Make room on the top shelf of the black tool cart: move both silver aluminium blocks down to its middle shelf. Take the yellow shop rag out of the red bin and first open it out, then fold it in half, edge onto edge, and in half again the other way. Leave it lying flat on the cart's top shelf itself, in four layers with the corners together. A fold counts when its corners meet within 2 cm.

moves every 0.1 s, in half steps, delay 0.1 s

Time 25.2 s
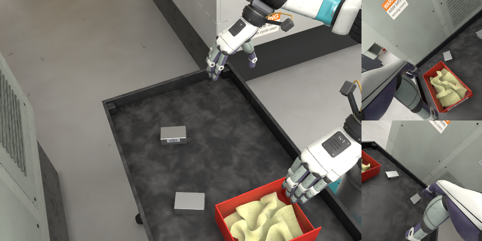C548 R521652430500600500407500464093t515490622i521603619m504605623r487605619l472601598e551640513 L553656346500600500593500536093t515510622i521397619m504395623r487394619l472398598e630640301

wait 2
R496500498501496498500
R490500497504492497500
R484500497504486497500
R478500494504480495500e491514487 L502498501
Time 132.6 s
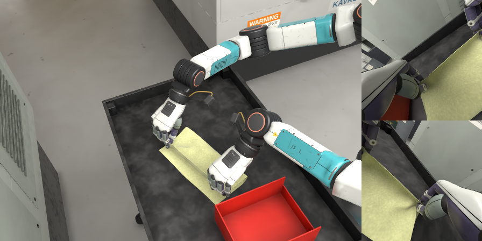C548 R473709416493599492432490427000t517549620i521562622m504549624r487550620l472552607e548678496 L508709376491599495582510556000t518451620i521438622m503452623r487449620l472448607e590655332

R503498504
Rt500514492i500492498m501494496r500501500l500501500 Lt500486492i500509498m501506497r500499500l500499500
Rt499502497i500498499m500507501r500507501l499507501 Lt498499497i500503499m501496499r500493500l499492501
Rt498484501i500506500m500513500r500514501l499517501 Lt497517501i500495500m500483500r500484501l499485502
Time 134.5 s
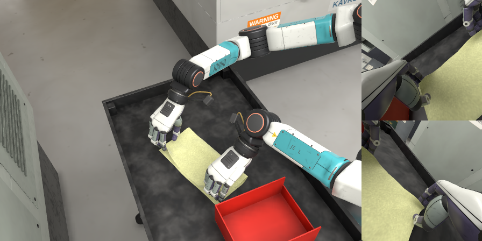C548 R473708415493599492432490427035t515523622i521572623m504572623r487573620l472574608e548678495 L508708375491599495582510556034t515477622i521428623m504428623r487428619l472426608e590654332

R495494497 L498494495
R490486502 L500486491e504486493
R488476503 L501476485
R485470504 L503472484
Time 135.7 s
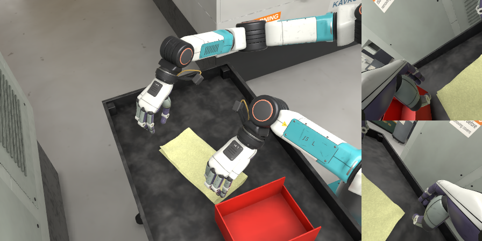C548 R466687418493599492432490427035t515523622i521572623m504572623r487573620l472574608e543668490 L509687368491599495582511556034t515477622i521428623m504428623r487428619l472426608e594642327

L501494498
hold
hold
R514494516500502500500 L497500510498510499500t500503500i500497500m500497500r500496500l500496499
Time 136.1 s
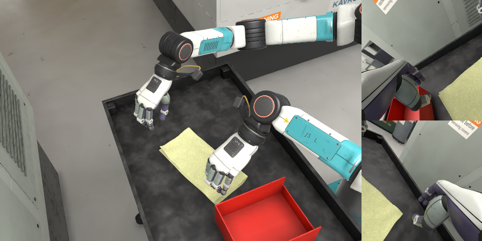C548 R466686418493599492432490427035t515523622i521572623m504572623r487573620l472574608e543667490 L509686368491599495582510556034t515477622i521428623m504428623r487428619l472426608e594642327

R529490532499504502500e512500548 L494502522499522497500t500507500i500494500m500493500r500493500l500493499
R538488545497506501500 L491504531499532497500t500510500i500491500m500490500r500490500l500491498
R546486551497506501500 L490504535499538497500t500511500i500490500m500490500r500490500l500491498
R553482559499506502500 L487506540501544498500t500507500
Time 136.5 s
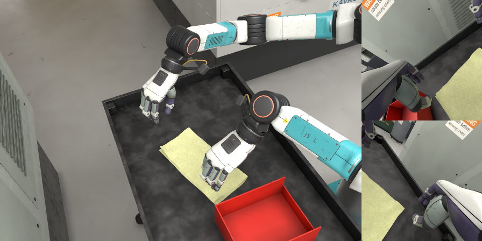C548 R472684425492599492430488430035t515523622i521572623m504572623r487573620l472574608e548668503 L507687373492600495591509540050t515484622i521420623m504420623r487419619l472418606e594643327

R561480567499506502500 L487506545501548498500
R565478572497508501500 L487508545499550497500e496508505
R566478575498508499500 L486510542500552496500e495508506
R566478575498508499500 L487512540500552496500e494510508
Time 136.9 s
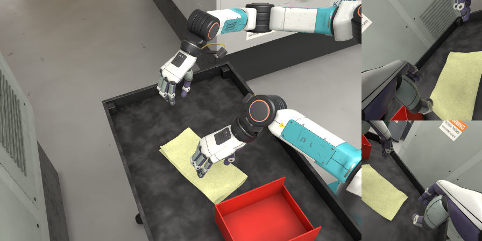C548 R485680440489599491426486434035t515523622i521572623m504572623r487573620l472574608e558667522 L504689383493600497600507503060t515489622i521415623m504415623r487414619l472414605e593645328

R565478572497506501500 L488514539500550496500
R562480568497506501500 L488516539499550497500
R557482566498508499500 L489516537499552497500
R552482559500506500500 L490520533500552496500
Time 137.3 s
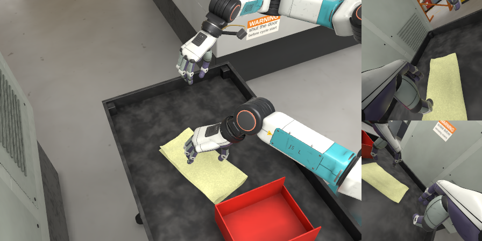C548 R499676456487599490423484439035t515523622i521572623m504572623r487573620l472574608e573660539 L501692391496600499594503465060t515489622i521415623m504415623r487414619l472414605e590649333

R545484549499504502500 L491518531501550498500
R533488538498504499500 L493520528499544497500
R524492529498504499500 L492522525499538497500
R514494516 L492528521501532498500
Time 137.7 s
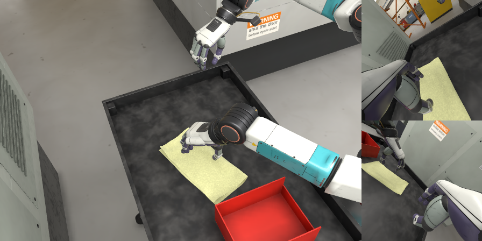C548 R508673466486598490421483442035t515523622i521572623m504572623r487573620l472574608e585651547 L499697398499600500575500434060t515490622i521415623m504415623r487414619l472414605e585655340

L495534515501524498500
R500500500 L496538507498514499500
L501542503e499516506
L503540499e503516499
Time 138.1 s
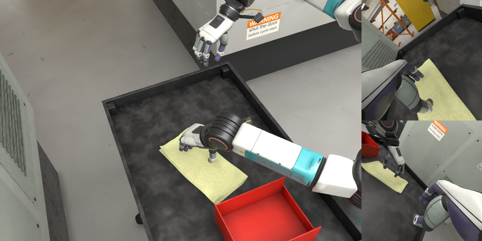C548 R509672467486598489420482442035t515523622i521572623m504572623r487573620l472574608e586650548 L498705401500600499564499423060t515489622i521415623m504415623r487414619l472414605e584660344

L502536496e503518499
L501522498e503512499
L501506498e501504498
hold
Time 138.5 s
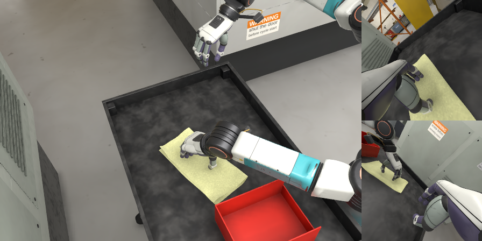C548 R509672467486598489420482442035t515523622i521572623m504572623r487573620l472574608e586651548 L498711401500600499564499423060t515490622i521415623m504415623r487414619l472414605e584663344

hold
hold
L502500501
L502504501
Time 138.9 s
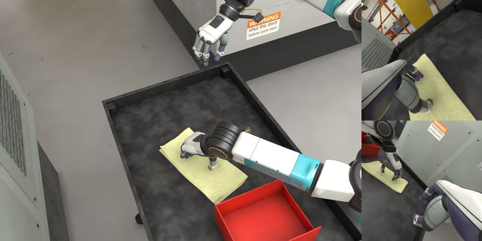C548 R509672467486598489420482442035t515523622i521572623m504572623r487573620l472574608e586651548 L498711401500600499564499423060t515490622i521415623m504415623r487414619l472414605e584663344

L500506500
L500504500t500499500i500503500m500502500r500502500l500502500
L502504501t500496500i500506500m500505500r500505500l500505501
Ll500503501
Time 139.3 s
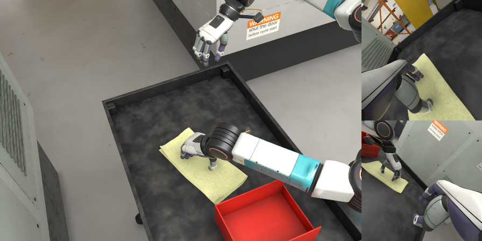C548 R509672467486598489420482442035t515523622i521572623m504572623r487573620l472574608e586651548 L498712401500600499564500423057t515489622i521418623m504416623r487416619l472416606e584663344

L501506498t500496500i500506500m500505500r500505500l500499500
Li500505500m500505500r500505500l501500500
Lt500497500i500505500m500505500r500505500l500503501
Lt500496500i500505500m500505500r500505500
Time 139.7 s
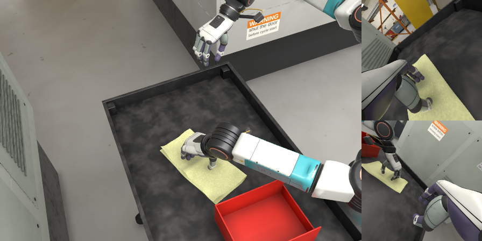C548 R509672467486598489420482442035t515523622i521572623m504572623r487573620l472574608e586651548 L498712401500600500564500423049t515486622i521424623m504421623r487423620l472417606e584663344

Lt500496500i500505500m500505500r500505500
Lt500496500i500505500m500505500r500505500l500504501
R502498501 Lt500496500i500505500m500505500r500505500l501505501
Lt501495500i500505500m500504500r500505500l501505501
